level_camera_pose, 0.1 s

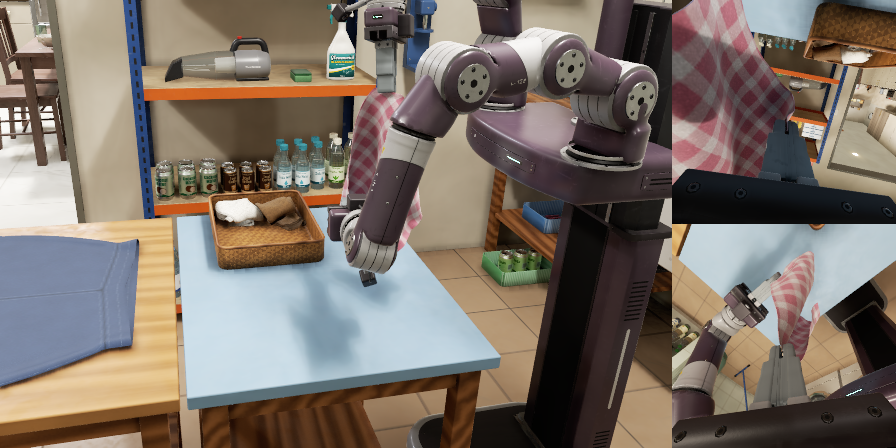R 94 212 1091, 6 97 -25, 35 21 91, 2. L 35 426 1063, -13 9 99, -99 0 -13, 2. Base. Camera 1398, 1 40 92, 100 -3 0
R524553523506597475535521591002 L509607516487509599401500487002 B500500500

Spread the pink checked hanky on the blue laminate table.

R524553523506597475535521591003 L509607516487510599401499487000
